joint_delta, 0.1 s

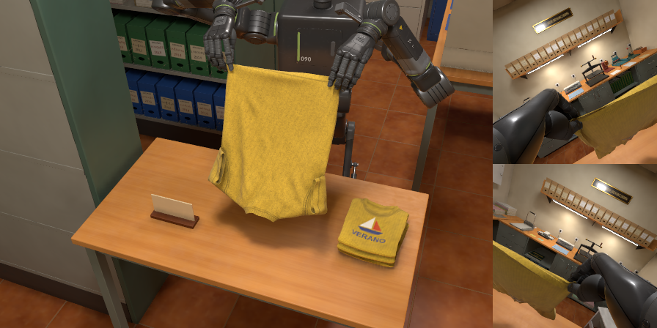R joints 141 57 -105 116 74 -66 73, 477 -202 547, 44 19 -88, 90 -9 43, 0, tips 16 42 125, 23 55 127, 3 47 126, -12 47 121, -28 49 109. L joints 84 26 -34 102 52 -91 41, 527 87 547, 36 -33 -87, -87 21 -44, 0, tips 16 -40 124, 22 -51 126, 3 -46 125, -13 -47 122, -27 -49 110. Torso joints 359. Base. Camera 1717 157 1260, -75 -20 -64, -22 98 -5

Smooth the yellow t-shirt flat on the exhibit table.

R496498496498508500497500t506544472i496471486m502486492r500500500l500500500 L499498497492510494493501t506456472i495528485m502512493r500499500
